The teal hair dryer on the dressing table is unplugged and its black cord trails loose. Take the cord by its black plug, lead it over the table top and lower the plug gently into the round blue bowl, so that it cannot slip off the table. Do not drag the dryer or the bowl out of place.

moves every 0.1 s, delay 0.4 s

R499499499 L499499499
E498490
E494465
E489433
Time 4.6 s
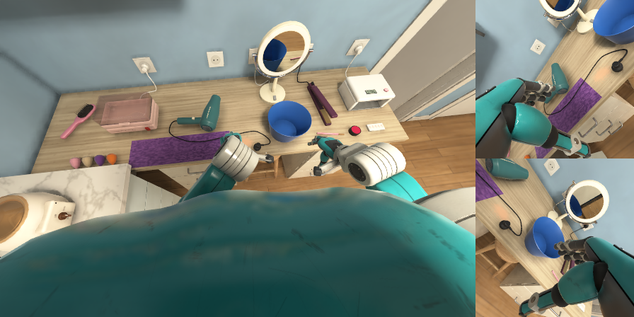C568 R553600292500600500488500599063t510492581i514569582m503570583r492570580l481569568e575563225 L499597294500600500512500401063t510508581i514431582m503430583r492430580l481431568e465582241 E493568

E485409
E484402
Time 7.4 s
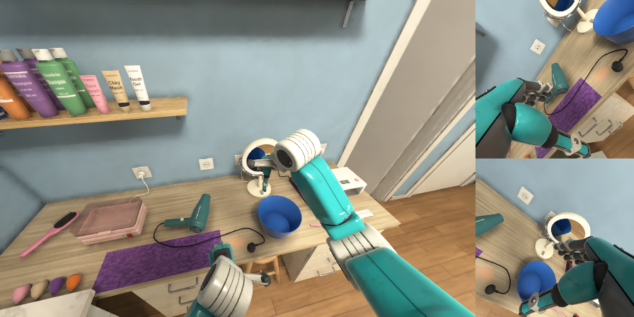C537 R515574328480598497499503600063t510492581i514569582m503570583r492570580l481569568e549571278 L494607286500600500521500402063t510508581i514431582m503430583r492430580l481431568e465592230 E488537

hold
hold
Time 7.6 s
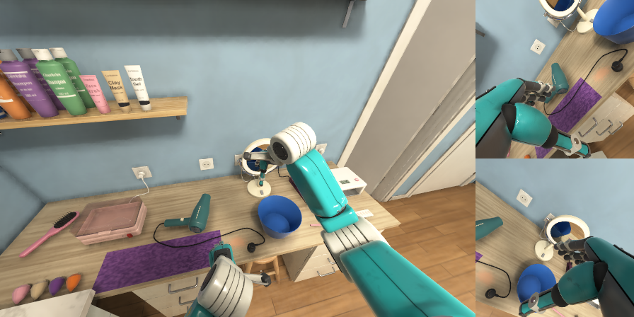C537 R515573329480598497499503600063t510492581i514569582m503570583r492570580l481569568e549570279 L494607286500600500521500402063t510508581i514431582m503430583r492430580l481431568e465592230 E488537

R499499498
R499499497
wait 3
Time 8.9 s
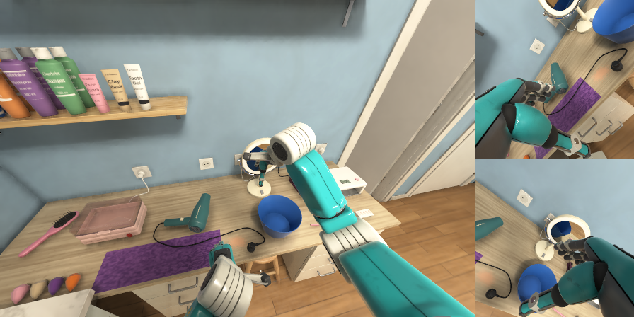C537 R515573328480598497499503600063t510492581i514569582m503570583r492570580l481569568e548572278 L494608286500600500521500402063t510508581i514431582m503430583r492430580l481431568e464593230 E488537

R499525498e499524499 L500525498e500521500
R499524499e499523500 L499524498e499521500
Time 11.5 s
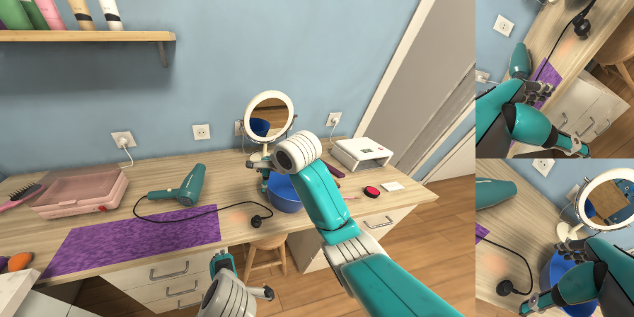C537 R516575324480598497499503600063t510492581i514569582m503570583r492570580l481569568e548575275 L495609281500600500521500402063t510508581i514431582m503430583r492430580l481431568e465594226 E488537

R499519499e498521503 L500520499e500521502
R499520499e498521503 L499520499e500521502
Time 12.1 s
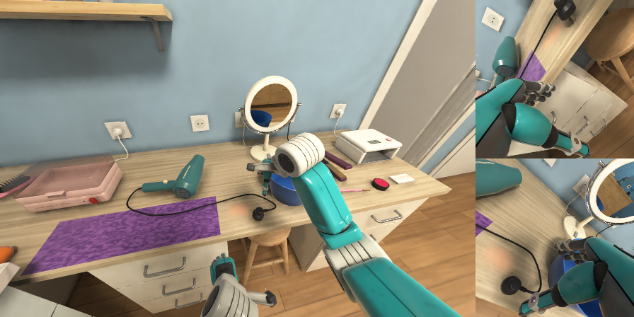C537 R516575322480598497499503600063t510492581i514569582m503570583r492570580l481569568e549576274 L495609279500600500521500402063t510508581i514431582m503430583r492430580l481431568e465594224 E488537

R499511499e498515505 L499512499e501518503
R500507499e498510503 L499508499e500512503
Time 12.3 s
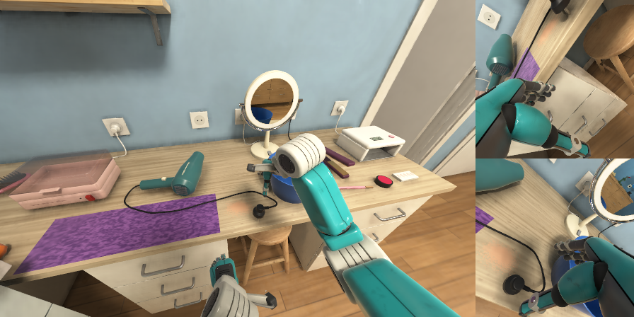C537 R516574321480598497499503600063t510492581i514569582m503570583r492570580l481569568e549576273 L495609279500600500521500402063t510508581i514431582m503430583r492430580l481431568e465594223 E488537

R499504498 L500504499e500505502
R499501498
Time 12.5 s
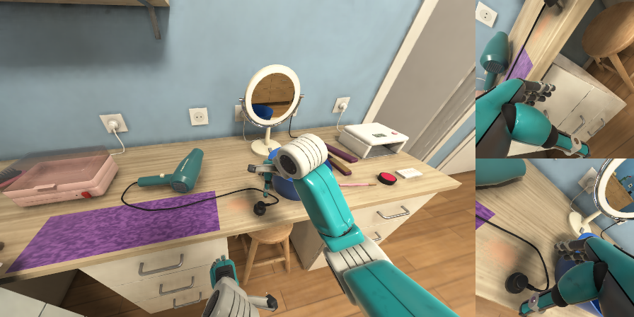C537 R516574320480598497499503600063t510492581i514569582m503570583r492570580l481569568e549576273 L495608278500600500521500402063t510508581i514431582m503430583r492430580l481431568e466594223 E488537

hold
hold
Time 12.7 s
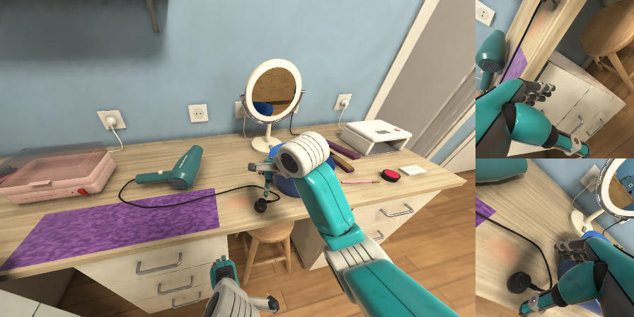C537 R517572320480598497499503600063t510492581i514569582m503570583r492570580l481569568e548575274 L495607277500600500521500402063t510508581i514431582m503430583r492430580l481431568e466593223 E488537

hold
R500508500t500503501i500497501r500495500l500496502
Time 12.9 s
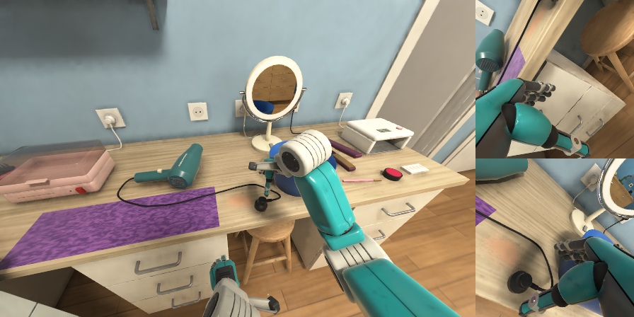C537 R516572320480598497499503600063t510492581i514569582m503570583r492570580l481569568e548574273 L496607277500600500521500402063t510508581i514431582m503430583r492430580l481431568e466593223 E488537

R501517501t500509502i500495501m500497500r500494500
R501525500t500504501i500497501m500495500r500496500l500497501
R500530500500501501500t500504500i500496500m500489500r500495500l500495502
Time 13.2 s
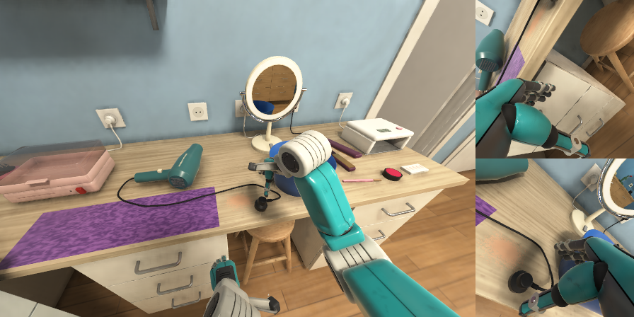C537 R516572320480598497499503600063t510492581i514569582m503570583r492570580l481569568e548574273 L496607277500600500521500402063t510508581i514431582m503430583r492430580l481431568e466593223 E488537

R500529500t500502499i500497499m500495500r500495500
R499525499500500500500m500495500
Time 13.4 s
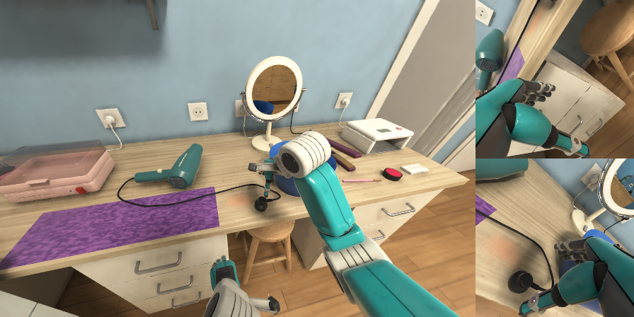C537 R517575320480598497499503600063t510493582i514568583m503570583r492568580l481567569e549576272 L496607277500600500521500402063t510508581i514431582m503430583r492430580l481431568e466593223 E488537

R499518499t500503500i500497500m500498500r500497500
R498512498t500505501i500497501m500497500r500495500l500496501
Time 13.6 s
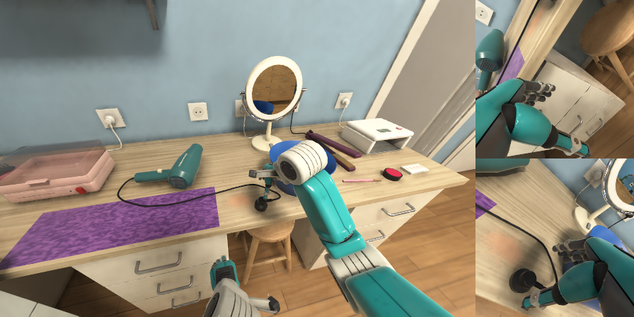C537 R517580320480598497499503600058t510498583i514566583m503566583r492565580l481565569e550579269 L496607277500600500521500402063t510508581i514431582m503430583r492430580l481431568e466593223 E488537

R498507498t501517500i500491501m500495500r500495500l500495501
R499503499t500510500i500489500m500490500r500490500l500487501
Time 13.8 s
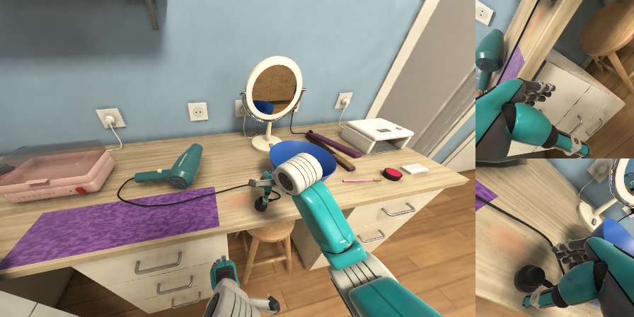C537 R517586320479598497500503600052t510500582i514562583m503561583r492561580l481562571e550581266 L496607277500600500521500402063t510508581i514431582m503430583r492430580l481431568e466593223 E488537

Rt500507499m500488500r500488500l500487500
Rt499504499i500491499m500488500r500488500l501489500
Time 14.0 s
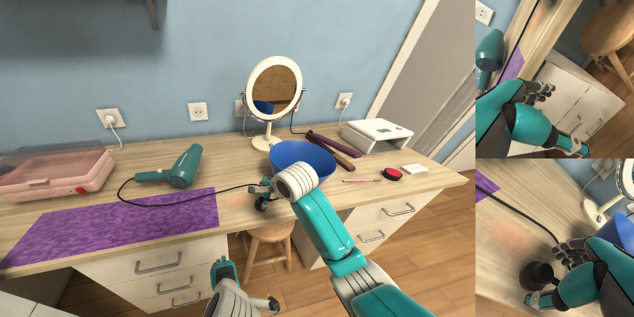C537 R517590321479598497500503600050t510501582i514561583m503560583r492560580l481561571e551581265 L496607277500600500521500402063t510508581i514431582m503430583r492430580l481431568e466593223 E488537

Rm500495500r500495500l501495500
Ri500494500m500495500r500497500
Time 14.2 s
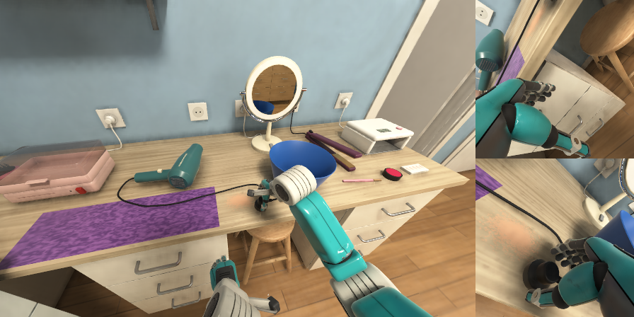C537 R517591320479598497500503600038t510509583i514557584m503557583r492556580l481557572e550582264 L496607277500600500521500402063t510508581i514431582m503430583r492430580l481431568e466593223 E488537

Rt500503500i500496500
Rt501508498i500496499m500497499r500496500l500497500
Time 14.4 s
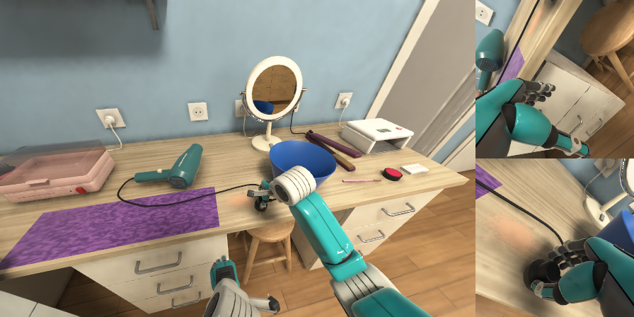C537 R517591320479598497500503600028t510512582i514550583m503549583r492548580l481547572e550582264 L496607277500600500521500402063t510508581i514431582m503430583r492430580l481431568e466593223 E488537

Rt502520494i500491497m500494498
Rt504530486i499486494m500491496
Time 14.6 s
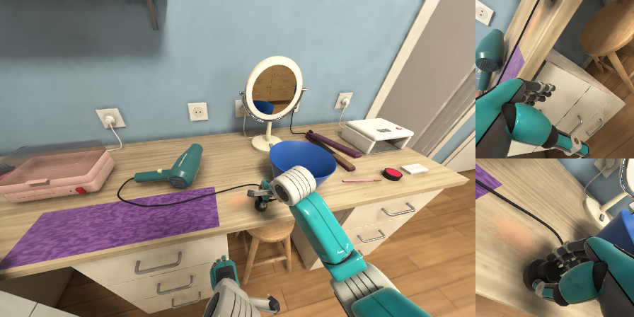C537 R517591320479598497500503600022t510514582i514546583m503546583r492545580l482545572e550582264 L496607277500600500521500402063t510508581i514431582m503430583r492430580l481431568e466593223 E488537

R498496498t503528487
R497489497t501520493i499488496m501489496r500495498l500497500
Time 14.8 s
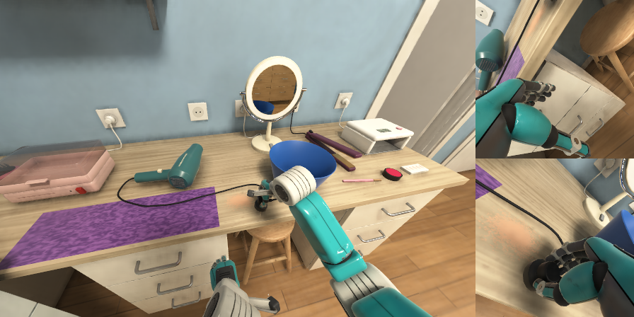C537 R517591321479598497500503600020t510514582i514544583m503545583r492544580l482544572e550582264 L496607277500600500521500402063t510508581i514431582m503430583r492430580l481431568e466593223 E488537

R496480496501497499500t501517494
R495473495502492497500t500516494i501488496l500498500
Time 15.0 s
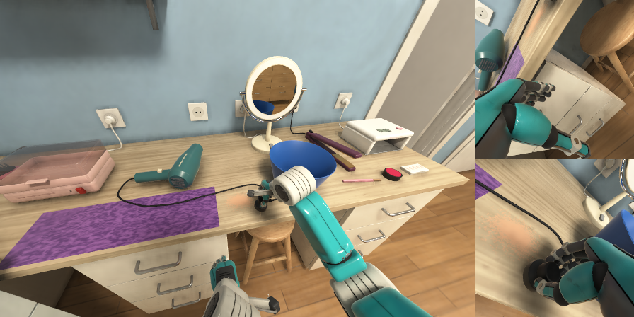C537 R517591321479598497500503600017t510517582i514543582m502545583r492542581l482542572e550582264 L496607277500600500521500402063t510508581i514431582m503430583r492430580l481431568e466593223 E488537

R494470494504488495500t499516495i501490497m501491497r501498499
R494469494506485494500t498514495i500493498m501493497r501499500
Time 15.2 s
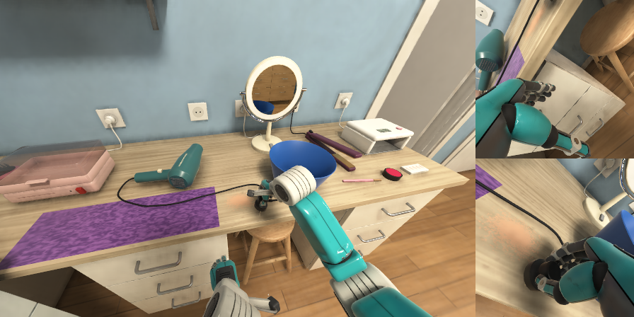C537 R516590320479598497500503600016t511519581i513544582m501546583r492542581l482542572e550581265 L496607277500600500521500402063t510508581i514431582m503430583r492430580l481431568e466593223 E488537

R495468495507484494500t498513496i500495498
R497468496507484494500t498512497i499496499m501494498r500499500
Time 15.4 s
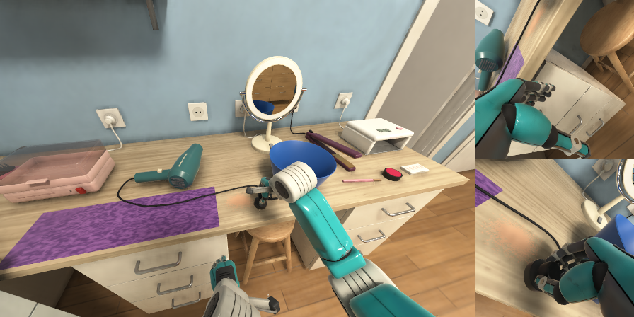C537 R516586320480598497496502600016t511518582i513543582m502545583r491540580l482539572e550579267 L496607277500600500521500402063t510508581i514431582m503430583r492430580l481431568e466593223 E488537

R498468497507484494500t499511497
R499469499508484493500e507479515
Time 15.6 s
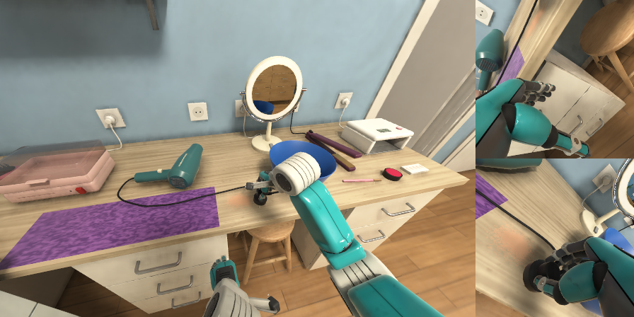C537 R514579319485599499487499599016t511517582i514542582m502544583r492540580l482539572e550577270 L496607277500600500521500402063t510508581i514431582m503430583r492430580l481431568e466593223 E488537

R502470502508484493500e515473514
R507471504506485493500t499513497e517471511
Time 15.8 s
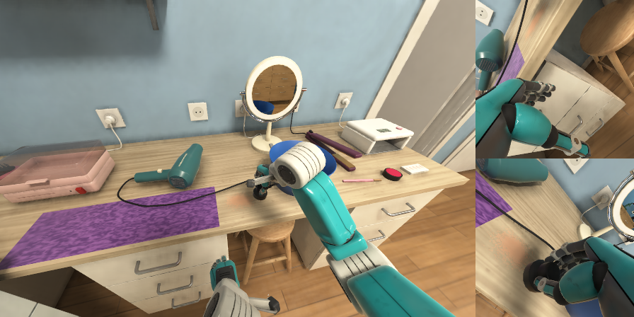C537 R514573318489599502475495597017t510517582i514542582m503544583r492541580l482539572e550574273 L496607277500600500521500402063t510508581i514431582m503430583r492430580l481431568e466593223 E488537

R513474508505485493500t499511497e513475508
R517478511505484493500
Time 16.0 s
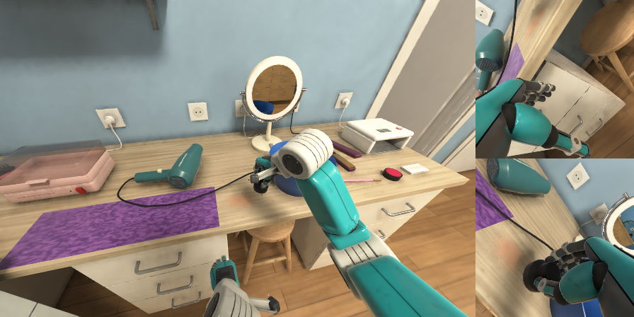C537 R514566318493600506464492593017t510516582i514543582m503545583r492541580l482539572e551569277 L496607277500600500521500402063t510508581i514431582m503430583r492430580l481431568e466593223 E488537

R519483514505484493500i500496499
R520488515504485492500t500513496i500495498
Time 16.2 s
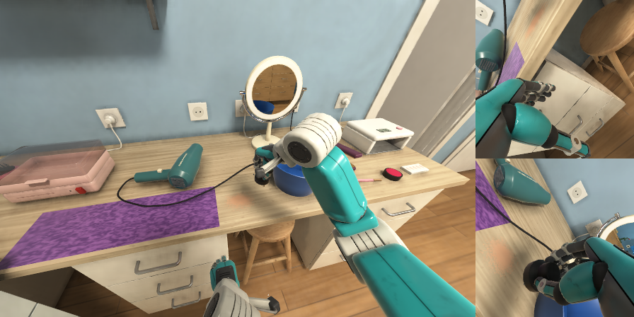C537 R515560319497599511452489587017t510516582i514543582m503545583r492541580l482539572e555563279 L496607277500600500521500402063t510508581i514431582m503430583r492430580l481431568e466593223 E488537

R522493515503485492500t500515495i500494498m500493497r500498499
R523497515502485492500t501518494i500493498m500492497r500497499
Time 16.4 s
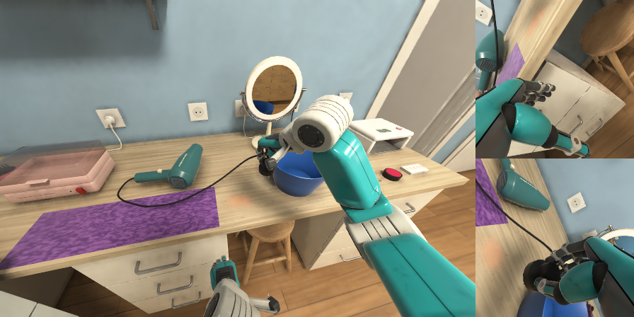C537 R518555321501599515442489581017t509516582i514543582m503545583r492541580l482539572e558559280 L496607277500600500521500402063t510508581i514431582m503430583r492430580l481431568e466593223 E488537

R524500516502485492500t501519494m500491497
R524502516502484492500t501519493i499492497
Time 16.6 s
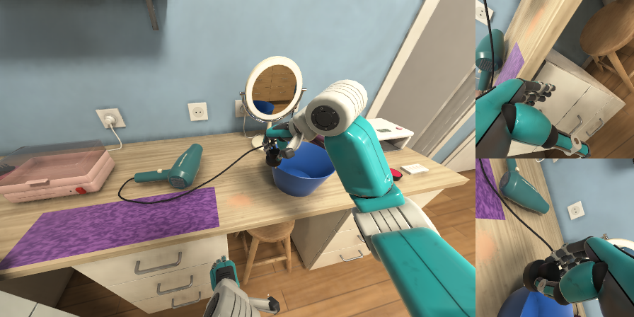C537 R522552325504598518433489573017t509516582i514542582m503545583r492541580l482539572e559556281 L496607277500600500521500402063t510508581i514431582m503430583r492430580l481431568e466593223 E488537

R524504516502484492500t501518494i499493498
R523507516502484492500t501516494
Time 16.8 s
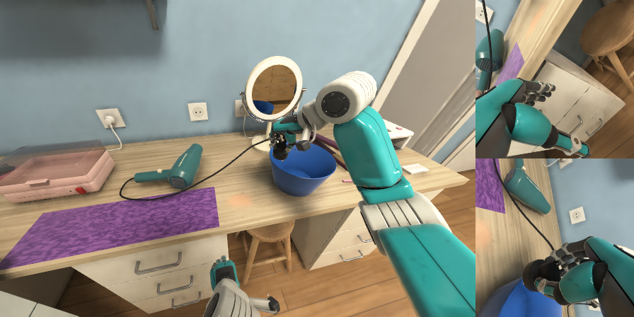C537 R527551328508598520425492565017t509517582i514542582m503545583r492541580l482539572e561554281 L496607277500600500521500402063t510508581i514431582m503430583r492430580l481431568e466593223 E488537

R520509514502485493500t500515495i500494498
R516508510502488494500t500514496
